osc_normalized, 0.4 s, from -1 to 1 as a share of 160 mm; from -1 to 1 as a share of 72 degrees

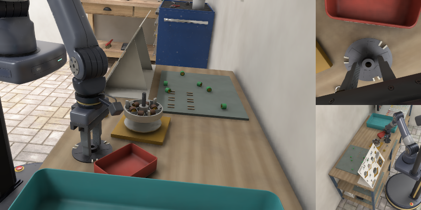R 485 -247 17, 0 0 -100, -2 -100 0, 41. Base. Camera 796 -797 445, -22 87 -44, 96 28 7

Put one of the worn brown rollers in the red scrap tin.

[0.002, -0.002, 0.092, 0.001, 0.001, -0.003, 0.19, 0.000, 0.000, 0.000]
